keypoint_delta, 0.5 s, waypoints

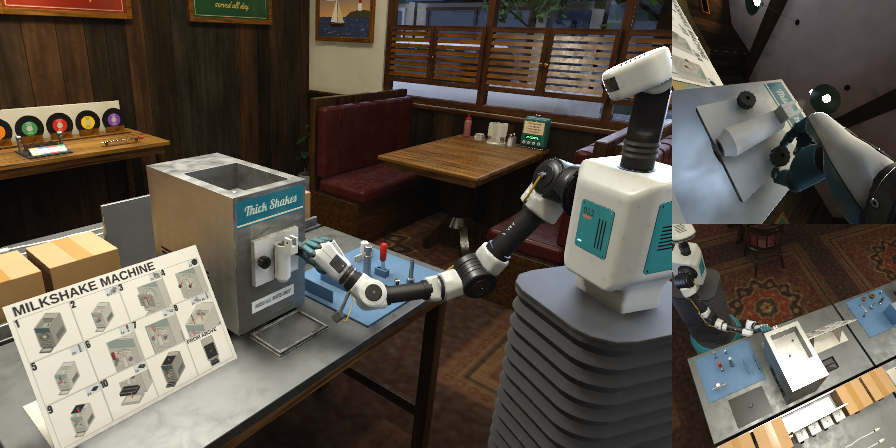R -80 544 1191, -75 0 67, -33 -87 -37, 20, tips 12 22 125, 17 70 126, 7 45 70, -10 42 62, -22 41 56. Base. Camera 759, 1 36 93, 100 -3 0

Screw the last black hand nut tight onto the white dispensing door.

R500500500494482492508517507t492519499i509481497m500500499r500500499l501500499 B500500500
